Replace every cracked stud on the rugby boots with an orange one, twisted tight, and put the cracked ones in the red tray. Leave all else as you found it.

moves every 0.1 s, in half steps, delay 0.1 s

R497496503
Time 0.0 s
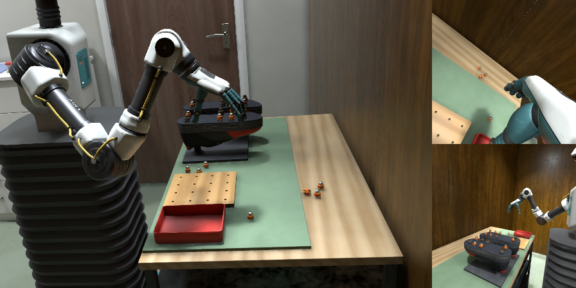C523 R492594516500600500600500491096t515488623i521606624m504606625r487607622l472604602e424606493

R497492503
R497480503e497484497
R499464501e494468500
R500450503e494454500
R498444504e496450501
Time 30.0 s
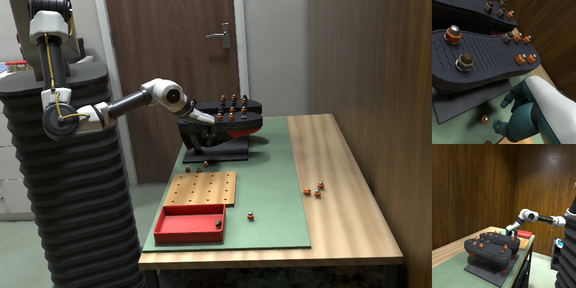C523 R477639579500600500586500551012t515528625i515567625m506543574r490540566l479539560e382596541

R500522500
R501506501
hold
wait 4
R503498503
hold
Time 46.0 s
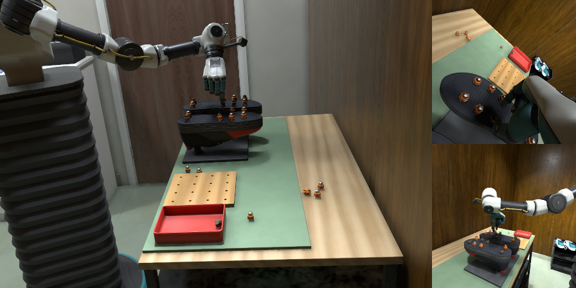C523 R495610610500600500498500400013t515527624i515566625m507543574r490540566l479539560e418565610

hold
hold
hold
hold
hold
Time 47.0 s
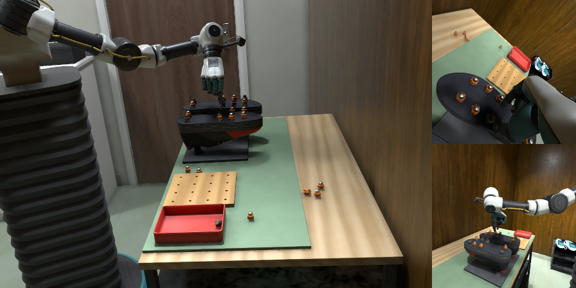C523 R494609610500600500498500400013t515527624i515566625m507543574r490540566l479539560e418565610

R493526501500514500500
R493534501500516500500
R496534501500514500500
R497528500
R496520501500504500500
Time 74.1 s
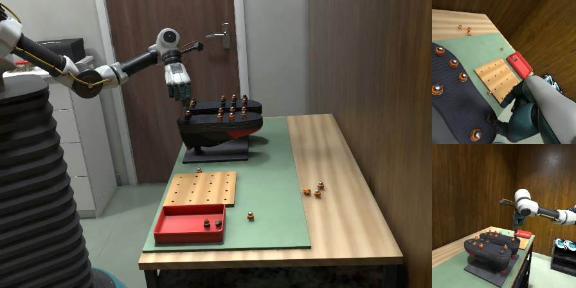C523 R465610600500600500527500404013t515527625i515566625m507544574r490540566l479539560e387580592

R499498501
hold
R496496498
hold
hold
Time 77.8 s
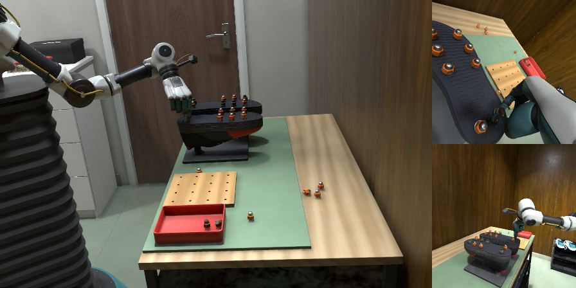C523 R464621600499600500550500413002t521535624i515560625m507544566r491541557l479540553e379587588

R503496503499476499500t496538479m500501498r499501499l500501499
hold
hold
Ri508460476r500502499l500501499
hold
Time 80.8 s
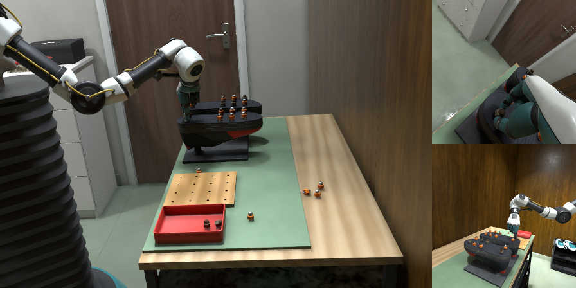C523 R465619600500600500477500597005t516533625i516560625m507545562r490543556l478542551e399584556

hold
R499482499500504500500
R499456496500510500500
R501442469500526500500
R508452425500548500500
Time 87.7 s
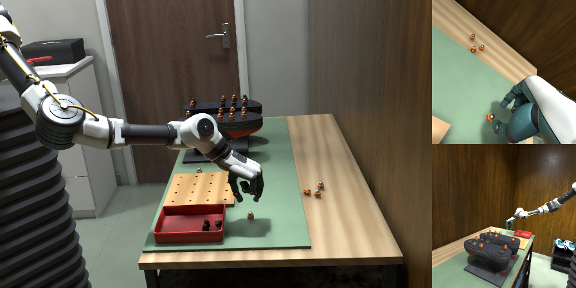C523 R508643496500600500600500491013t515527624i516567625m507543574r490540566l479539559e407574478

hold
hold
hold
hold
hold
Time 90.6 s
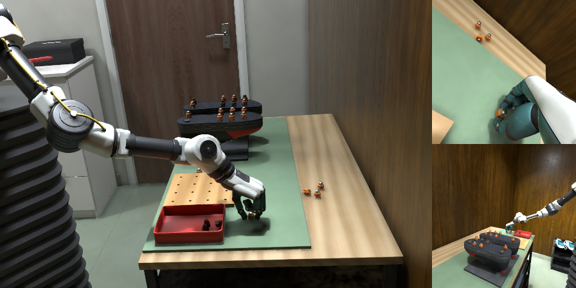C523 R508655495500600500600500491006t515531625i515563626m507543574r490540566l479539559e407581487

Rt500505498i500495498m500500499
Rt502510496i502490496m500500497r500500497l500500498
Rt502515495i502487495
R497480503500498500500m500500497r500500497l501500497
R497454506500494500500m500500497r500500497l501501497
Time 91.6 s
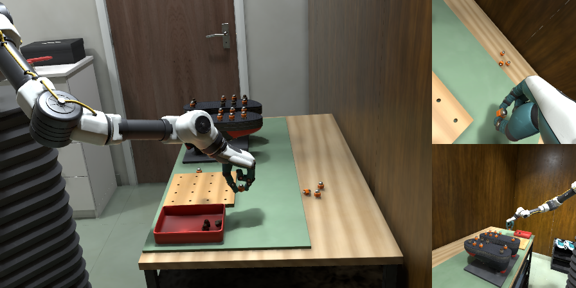C523 R502639509501600499596500528004t515533624i516561625m507544567r491540559l479540554e406571473

R448448621501422501500
R448450621501422501500m500500497r499501498
R448450624501422501500
R448450624501422501500m500501498r499501499l500501499
R448448624501422501500
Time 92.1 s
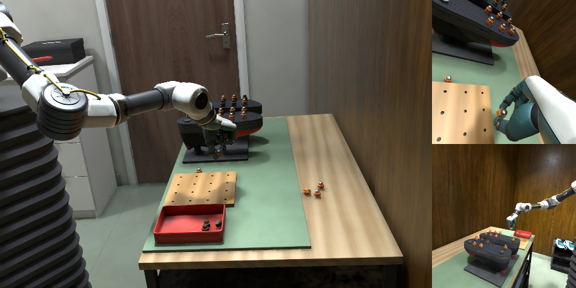C523 R488626543500600499550500587005t515533624i516561625m507544563r490541557l479541552e411570477

R448448624501422501500
R449450622500422500500
R448450624500422500500
R448450624501422501500
R448452621500422503500
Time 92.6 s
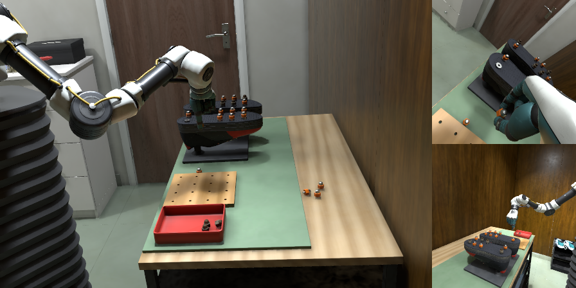C523 R475614575500600500481500598005t515533624i516561625m507545563r490542556l478541551e417581510

R448456621499424501500
R451468607500432500500
R462486580500448500500
R475500550500466500500
R486504523500482500500t500508498i501492498r500501499
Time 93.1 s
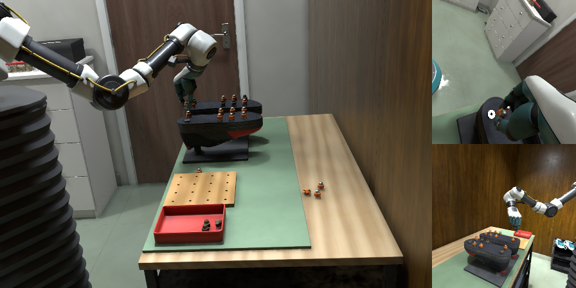C523 R465609599500600500434500575005t516533624i516561625m507545563r490542556l478541551e417577544

R494504505500492500500t501505499i501495499r500501500
Rm500500501
Rt501505499m500500502r500500501l500500501
R496496501r500500501
hold
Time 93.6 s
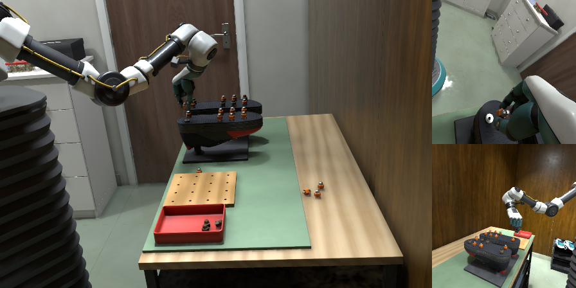C523 R464610600500600500431500572006t516532624i516561625m507545564r490542557l478541552e417576546

hold
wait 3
R497496497
hold
hold
hold
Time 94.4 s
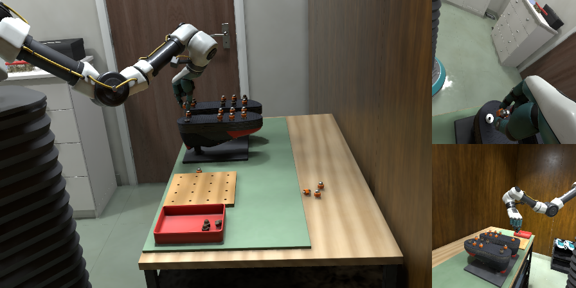C523 R464610600500600500431500572006t516532624i516561625m507545564r490543557l478541552e417577546

R497510500
R497522500
R497528500
R497526500
R497524500
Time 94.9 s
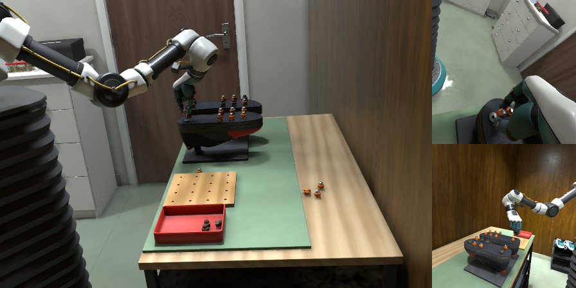C523 R464615600500600500431500572006t516532624i516561625m507545564r490543557l478541552e416577546

R496520498
R496514498
R497510500
R497504500
R497502500
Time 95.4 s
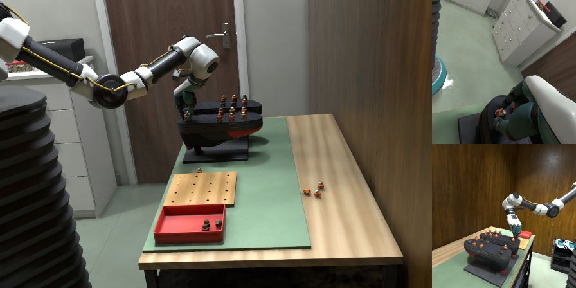C523 R464620600500600500431500573006t516532624i516561625m507545564r490543557l478541552e416578546

Rt501507498i501493498
R497500500t501508498i501492498
Rt501507498i501493498m500500499r500500499l501500499
R497496500t500505499i500495498l501500500
Rm499500500r500500501
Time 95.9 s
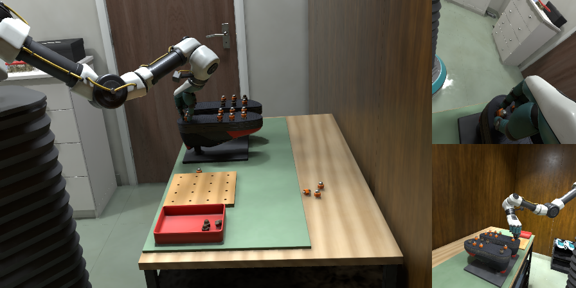C523 R464620600500600500431500572006t516532624i515561625m507545564r490542557l478541552e416578546

Rr500500501
Rm500500501
R497496500500504500500t500507498i501493498m500500501
R497496500500520500500t501511497i502488497
R497496500500538500500t501513496i502487496m500500499r500500499
R497496500500558497500i502487496l500500499
R497496500500570497500t501513496i502487496r500501499
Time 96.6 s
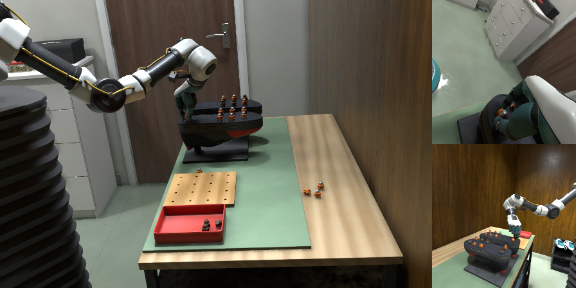C523 R464620600500600500446500584005t515533624i516561625m506545564r490542557l479541552e412584540

R497496500500578500500t501515495i502485495
R499498501500580500500t502513496i502487496m500501499r500501499
R499498501500580500500t502516495i503483494
R497496500501580499500t501513496i502487495
R497496500501580499500
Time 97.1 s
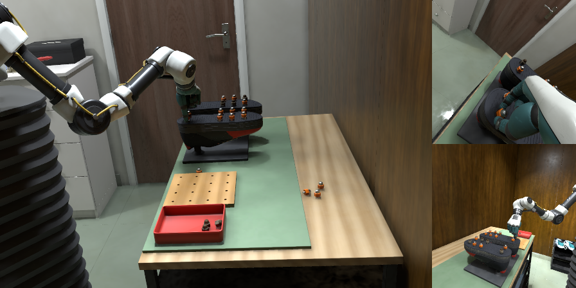C523 R464620600500600500514500599005t516533624i516561625m507545563r490543556l478541551e400594532

R497496500499582499500
R499496501499582499500i502487496
R500496500499580499500
R499496499499580499500t502516495i503484495
R499496499499580499500t502519493i503481493
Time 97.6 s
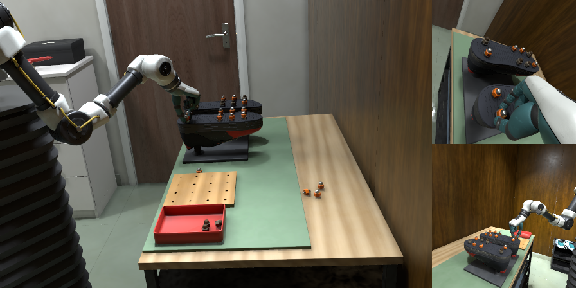C523 R464620600500600500572500569005t516533624i516561625m507545563r490543556l478541551e387599539

R499496499499582499500t501513496i502487496
R499496499499582499500t501514496i502485495
R499496499499580499500t501513496i502487496
R499496499497580500500
R499496499497582500500
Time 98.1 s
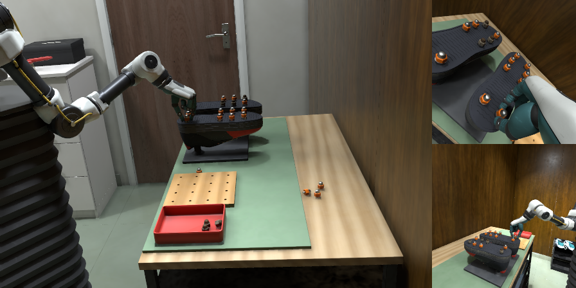C523 R465621600500600500600500496005t516533624i516561625m507545563r490543556l478541551e379595556

R499496499499580499500
R497496497500580500500
R497496497500580500500
R497496497500578500500
R496496498500574500500t503517494i502484494
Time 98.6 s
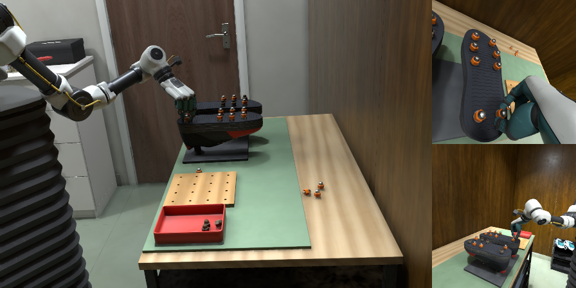C523 R465621600500600500571500430005t514533624i516560625m507545563r490543556l478541551e387586568

R496496498500568500500t505520493i502482493
R496496498500564500500t507523491i503479491
R494496497500558500500t508526490i504477490
R494496497500550500500t509529487i505475488
R493496498501542501500t510531487i505474488
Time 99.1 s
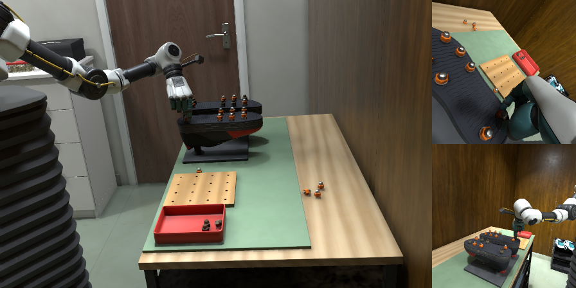C523 R465621600501600499526499403005t511533624i516559625m507545563r490543556l478541551e396575574

R493496498501536501500t511531486
R494496500501526501500
R494496500501518501500
Rt514530487
hold
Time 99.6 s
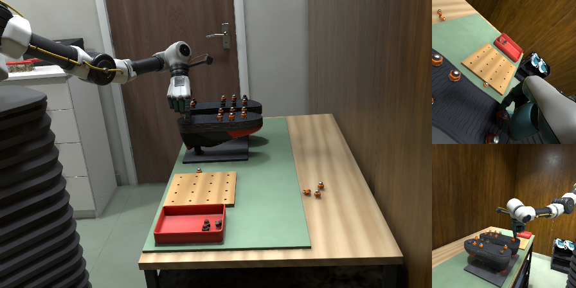C523 R465621600500600499497499400004t509533624i517558625m507545563r490543556l478541551e402567577

R496496501500500500500
Rt516531486i504476488
hold
hold
R496496501503500500500t509516495i502487495
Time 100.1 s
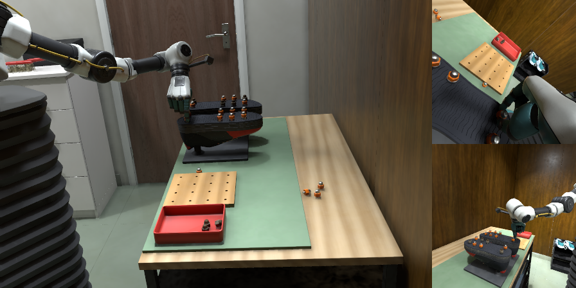C523 R465621599500600498496498400004t509533624i516558625m507545563r490543556l478541551e403566577

R496494501503498500500t500501500i501500500
R497490503501488501500t500498500i501502500
R497484503500472500500t500496500i500504500
R494478500501454499500t502494500i499505500m500500502r500499502l500499501
R493474498500438500500t504496500i499505500m500498507r500498505l500499504
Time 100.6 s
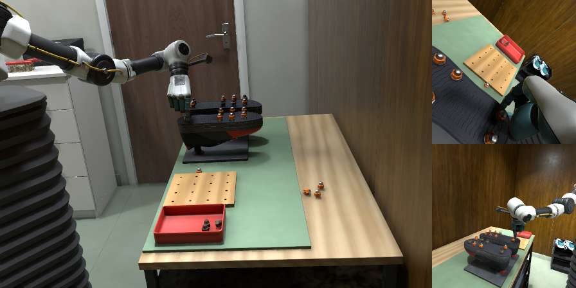C523 R465619600500600500510500401009t509529624i516563625m507545563r490543556l478541551e398572575

R496470496500428500500t505498500i499503500m500498507r500499504l500499503
R503466489500428500500m500500503r500497504l501499505
R524466461499446499500t502501500m500499504r500498504l501499504
R544468435499468499500l501499504
R546480434500494500500m500499504r500500502l500500502
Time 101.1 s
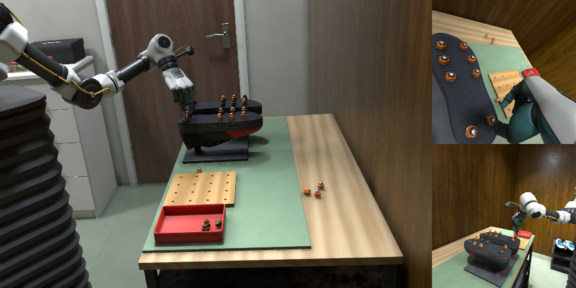C523 R468611594500600500561500420013t514527624i515567625m507543571r490540563l479539558e393584565

R536490448500512500500r500500502
R520494471500514500500l500500501
R505494487500508500500m499501501
Rr500501501
R497496500
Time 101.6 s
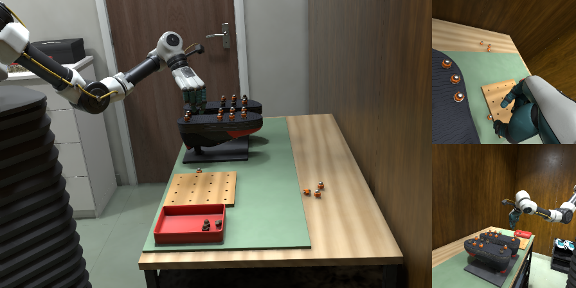C523 R475610585500600500557500418012t514527624i515567625m506543573r490540565l479539560e398584561

hold
hold
hold
B502500504
B509501517
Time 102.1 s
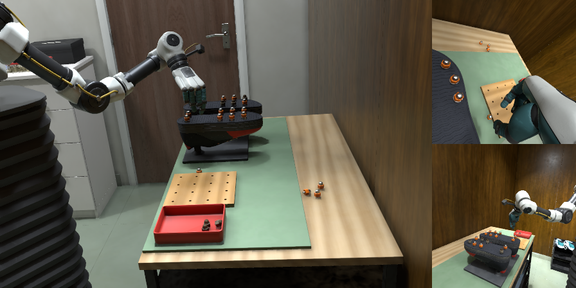C523 R475610585500600500557500418012t514527624i515567625m506543574r490540566l479539560e398584562

B517503534
R501500507 B524504549
B529505559
B532505563
B530505559
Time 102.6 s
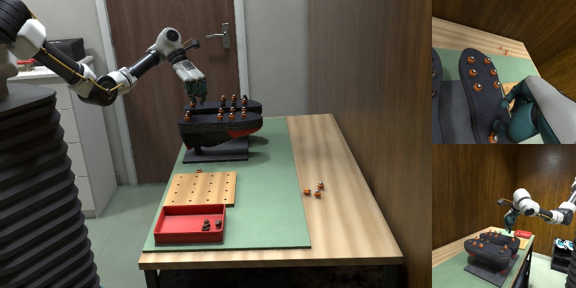C523 R474610619500600500569500428012t514527624i515567625m506543574r490540566l479539560e402584587

B525504551
B518503538
B510501520
hold
hold
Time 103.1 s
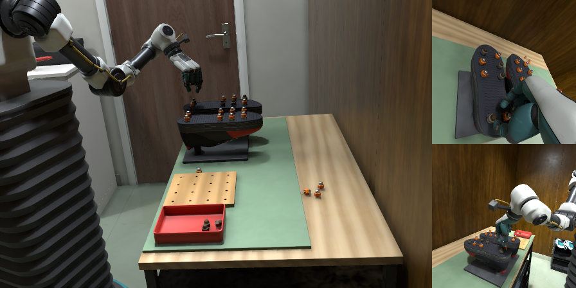C523 R469610649500600500579500439012t514527624i515567625m506543574r490540566l479539560e402585602

hold
hold
hold
hold
hold
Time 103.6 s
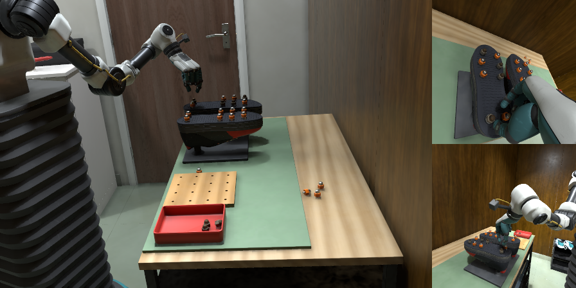C523 R469610648500600500579500438012t514527624i515567625m506543574r490540566l479539560e402584603

hold
R497496497
hold
hold
hold
